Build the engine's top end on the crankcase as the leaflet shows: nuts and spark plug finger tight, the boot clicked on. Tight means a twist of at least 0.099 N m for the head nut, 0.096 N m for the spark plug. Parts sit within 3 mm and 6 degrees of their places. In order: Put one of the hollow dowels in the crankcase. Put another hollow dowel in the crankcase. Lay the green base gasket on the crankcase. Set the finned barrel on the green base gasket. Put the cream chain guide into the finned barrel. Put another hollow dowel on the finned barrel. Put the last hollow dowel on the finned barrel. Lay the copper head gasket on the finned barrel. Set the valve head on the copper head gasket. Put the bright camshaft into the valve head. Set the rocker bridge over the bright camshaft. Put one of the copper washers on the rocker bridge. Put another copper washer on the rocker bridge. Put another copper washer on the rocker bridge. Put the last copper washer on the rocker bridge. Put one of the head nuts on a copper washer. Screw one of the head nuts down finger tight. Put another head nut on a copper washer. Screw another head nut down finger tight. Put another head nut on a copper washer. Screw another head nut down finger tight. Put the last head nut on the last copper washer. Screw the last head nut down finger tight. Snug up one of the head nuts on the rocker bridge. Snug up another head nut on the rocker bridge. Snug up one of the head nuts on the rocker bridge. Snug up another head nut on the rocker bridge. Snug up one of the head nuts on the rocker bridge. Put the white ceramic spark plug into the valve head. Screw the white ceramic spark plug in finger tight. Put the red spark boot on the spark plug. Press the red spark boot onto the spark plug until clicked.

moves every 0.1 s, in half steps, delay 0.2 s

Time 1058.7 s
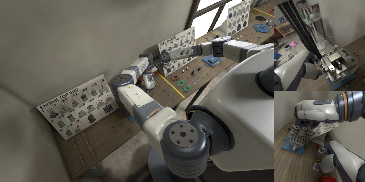C558 R510703397481597485408477469016t523525625i521567626m507544574r490540566l479539560e613627398 L505692365473595484449500586002t521466626i518440624m506457574r491460566l478460560e480620326

L502500493499532499500
L499500493497522500500
L496500493499510501500
hold
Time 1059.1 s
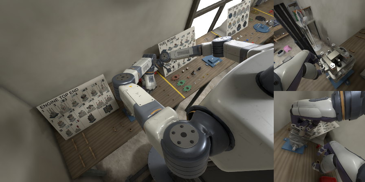C558 R510703397481597485408477469016t523525625i521567626m507544574r490540566l479539560e613627399 L506692365471595490464499593000t517463625i518440624m506457574r491460566l478460560e481619327

hold
hold
Lt499514499i499494499
Lt501512499
